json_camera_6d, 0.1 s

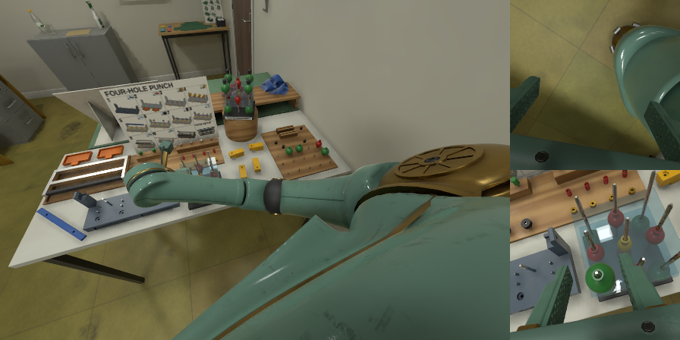R -241 21 560, -14 -4 99, 98 -16 13, 50. L -293 611 365, 0 63 78, 79 -48 39, 110. Base. Head -38 51. Camera 1418, 0 -63 -78
{"right": {"position": [-0.241, 0.021, 0.560], "rotation": [-0.156, -0.986, -0.066, 0.977, -0.163, 0.135], "gripper": 0.050}, "left": {"position": [-0.293, 0.611, 0.365], "rotation": [-0.618, -0.611, 0.494, 0.786, -0.481, 0.388], "gripper": 0.110}, "base": [0.000, 0.000, 0.000], "head": [-0.666, 0.892]}

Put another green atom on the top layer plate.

{"right": {"position": [-0.231, -0.013, 0.530], "rotation": [-0.143, -0.988, -0.064, 0.981, -0.150, 0.124], "gripper": 0.050}, "left": {"position": [-0.293, 0.611, 0.365], "rotation": [-0.618, -0.612, 0.494, 0.786, -0.481, 0.388], "gripper": 0.110}, "base": [0.000, 0.000, 0.000], "head": [-0.664, 0.892]}
